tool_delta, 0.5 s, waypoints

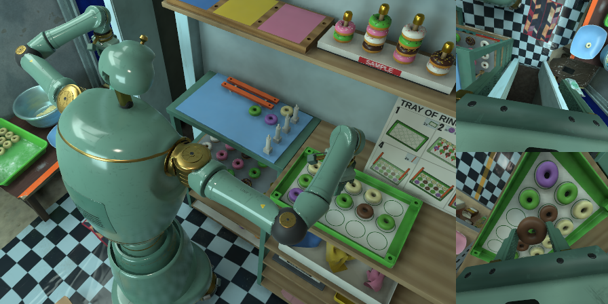R 296 974 665, 0 100 1, -26 -1 97, 53. L -503 936 1258, 0 100 0, -83 0 56, 110. Base. Camera 1105, -3 77 64, 100 3 0

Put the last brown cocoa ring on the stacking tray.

R492445585501500501495 L500500500 B500500500
